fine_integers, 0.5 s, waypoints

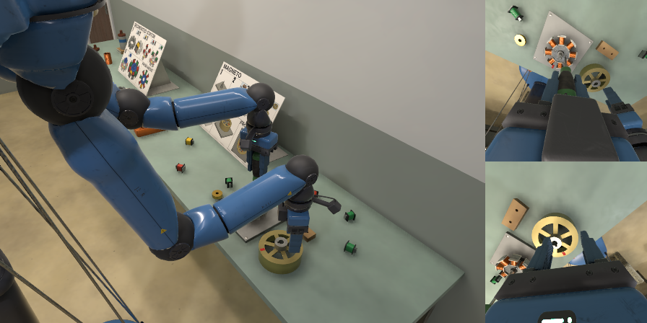R 474 -362 113, 0 -1 -100, -77 -63 1, 55. L 555 -172 205, 0 0 -100, 10 -99 0, 30. Base. Camera -109 -683 836, 62 53 -59, 65 -76 1
47393,-36229,11299,28341,-13412,-13,5469,55533,-17248,20495,31354,1622,-9,2983,0,0,0

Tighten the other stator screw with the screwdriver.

47446,-36212,11288,28324,-13579,-81,5469,55202,-17374,20054,27634,-14968,11,38,8,10,-1
